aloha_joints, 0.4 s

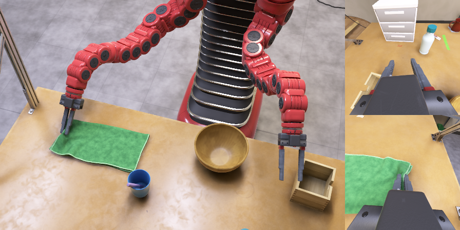R joints 62 24 -20 12 5 -26 -29, 778 -495 43, 75 -5 -66, 1 -100 8, 7. L joints -21 27 28 15 21 -29 -5, 822 346 201, 80 20 -57, 24 -97 0, 47. Torso joints 421. Camera 1541 177 1409, -56 -17 -81, -29 96 0
[-0.369, 0.467, 0.486, 0.262, 0.370, -0.515, -0.094, 0.59, 1.081, 0.411, -0.356, 0.209, 0.094, -0.452, -0.514, 0.09, 0.421]

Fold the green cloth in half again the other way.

[-0.371, 0.467, 0.487, 0.261, 0.370, -0.515, -0.094, 0.59, 0.881, 0.326, -0.454, 0.334, -0.442, -0.508, -0.660, 0.05, 0.421]
